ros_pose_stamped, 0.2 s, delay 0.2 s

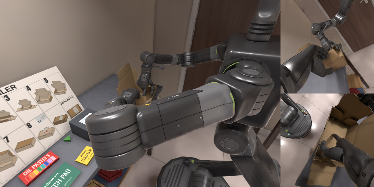R 449 -141 837, -3 -51 -86, 5 86 -51, 4, tips 55 74 94, 27 144 96, 5 40 64, -10 37 59, -24 37 54. L 416 86 896, 11 -55 -83, -16 81 -56, 42, tips 15 -18 124, 21 -76 125, 4 -74 124, -12 -76 122, -28 -78 109. Base. Camera 97 631 1364, 40 -74 -55, -88 -48 1
right_pose: {position: {x: 0.4490, y: -0.1414, z: 0.8371}, orientation: {x: -0.028, y: -0.964, z: 0.264, w: 0.009}}
right_gripper: {position: 0.0037}
right_thumb: {thumb_x: 0.0553, thumb_y: 0.0737, thumb_z: 0.0945}
right_index: {index_x: 0.0269, index_y: 0.1444, index_z: 0.0958}
right_middle: {middle_x: 0.0051, middle_y: 0.0404, middle_z: 0.0642}
right_ring: {ring_x: -0.0097, ring_y: 0.0372, ring_z: 0.0586}
right_little: {little_x: -0.0241, little_y: 0.0367, little_z: 0.0542}
left_pose: {position: {x: 0.4156, y: 0.0856, z: 0.8961}, orientation: {x: -0.094, y: 0.952, z: -0.290, w: 0.028}}
left_gripper: {position: 0.0418}
left_thumb: {thumb_x: 0.0150, thumb_y: -0.0180, thumb_z: 0.1243}
left_index: {index_x: 0.0212, index_y: -0.0757, index_z: 0.1254}
left_middle: {middle_x: 0.0044, middle_y: -0.0740, middle_z: 0.1244}
left_ring: {ring_x: -0.0125, ring_y: -0.0757, ring_z: 0.1216}
left_little: {little_x: -0.0279, little_y: -0.0782, little_z: 0.1090}
base: {forward: 0.0000, left: 0.0000, turn_left: 0.000}

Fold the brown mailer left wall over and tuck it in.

right_pose: {position: {x: 0.4483, y: -0.1437, z: 0.8317}, orientation: {x: -0.029, y: -0.959, z: 0.283, w: 0.009}}
right_gripper: {position: 0.0017}
right_thumb: {thumb_x: 0.0562, thumb_y: 0.0747, thumb_z: 0.0937}
right_index: {index_x: 0.0259, index_y: 0.1421, index_z: 0.0978}
right_middle: {middle_x: 0.0051, middle_y: 0.0399, middle_z: 0.0643}
right_ring: {ring_x: -0.0096, ring_y: 0.0367, ring_z: 0.0591}
right_little: {little_x: -0.0240, little_y: 0.0362, little_z: 0.0547}
left_pose: {position: {x: 0.4200, y: 0.0646, z: 0.8970}, orientation: {x: -0.094, y: 0.952, z: -0.291, w: 0.028}}
left_gripper: {position: 0.0425}
left_thumb: {thumb_x: 0.0149, thumb_y: -0.0180, thumb_z: 0.1243}
left_index: {index_x: 0.0214, index_y: -0.0757, index_z: 0.1254}
left_middle: {middle_x: 0.0045, middle_y: -0.0757, middle_z: 0.1250}
left_ring: {ring_x: -0.0124, ring_y: -0.0756, ring_z: 0.1211}
left_little: {little_x: -0.0278, little_y: -0.0783, little_z: 0.1089}
base: {forward: 0.0000, left: 0.0001, turn_left: 0.000}
